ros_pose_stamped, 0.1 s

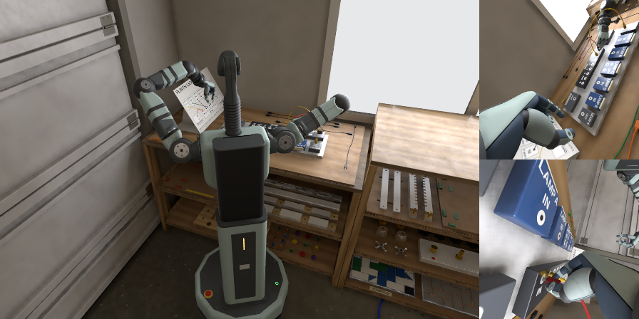R 477 -395 82, 72 10 -69, -13 99 1, 1, tips 14 30 104, 13 49 105, 6 38 52, -9 36 46. L 480 65 308, 0 0 -100, -71 70 0, 13, tips 13 -21 104, 13 -57 105, 5 -37 62, -9 -34 55. Base. Camera -1030 117 996, 81 -10 -58, -15 -99 -3
right_pose: {position: {x: 0.4768, y: -0.3955, z: 0.0821}, orientation: {x: -0.056, y: 0.917, z: 0.032, w: 0.393}}
right_gripper: {position: 0.0006}
right_thumb: {thumb_x: 0.0141, thumb_y: 0.0304, thumb_z: 0.1045}
right_index: {index_x: 0.0133, index_y: 0.0491, index_z: 0.1052}
right_middle: {middle_x: 0.0057, middle_y: 0.0382, middle_z: 0.0521}
right_ring: {ring_x: -0.0086, ring_y: 0.0362, ring_z: 0.0462}
left_pose: {position: {x: 0.4804, y: 0.0648, z: 0.3083}, orientation: {x: 0.384, y: -0.923, z: 0.000, w: 0.002}}
left_gripper: {position: 0.0130}
left_thumb: {thumb_x: 0.0126, thumb_y: -0.0215, thumb_z: 0.1044}
left_index: {index_x: 0.0129, index_y: -0.0574, index_z: 0.1053}
left_middle: {middle_x: 0.0053, middle_y: -0.0367, middle_z: 0.0623}
left_ring: {ring_x: -0.0086, ring_y: -0.0335, ring_z: 0.0552}
base: {forward: 0.0000, left: 0.0000, turn_left: 0.000}

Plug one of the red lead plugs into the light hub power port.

right_pose: {position: {x: 0.4771, y: -0.3956, z: 0.0806}, orientation: {x: -0.055, y: 0.918, z: 0.032, w: 0.392}}
right_gripper: {position: 0.0000}
right_thumb: {thumb_x: 0.0157, thumb_y: 0.0491, thumb_z: 0.0971}
right_index: {index_x: 0.0172, index_y: 0.0299, index_z: 0.0966}
right_middle: {middle_x: 0.0057, middle_y: 0.0382, middle_z: 0.0520}
right_ring: {ring_x: -0.0086, ring_y: 0.0360, ring_z: 0.0464}
left_pose: {position: {x: 0.4806, y: 0.0645, z: 0.3082}, orientation: {x: 0.384, y: -0.923, z: 0.000, w: 0.002}}
left_gripper: {position: 0.0134}
left_thumb: {thumb_x: 0.0127, thumb_y: -0.0207, thumb_z: 0.1046}
left_index: {index_x: 0.0129, index_y: -0.0577, index_z: 0.1053}
left_middle: {middle_x: 0.0052, middle_y: -0.0367, middle_z: 0.0624}
left_ring: {ring_x: -0.0086, ring_y: -0.0335, ring_z: 0.0553}
